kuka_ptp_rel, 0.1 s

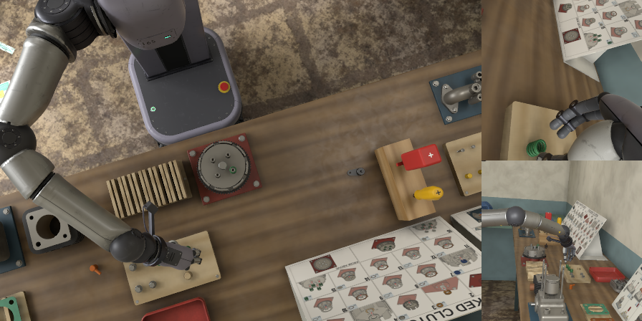R joints 108 37 55 79 -54 -35 -26, 602 -95 65, 1 0 -100, 65 76 1, 27, tips 12 20 104, 20 59 105, 6 59 105, -8 34 55. Torso joints 700. Base. Camera 548 61 1122, -11 3 -99, 30 95 0

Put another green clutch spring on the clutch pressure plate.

PTP_REL {A1 -0.70, A2 -0.19, A3 -0.05, A4 -0.39, A5 0.11, A6 0.48, A7 -0.43}
GRIP(26.2)
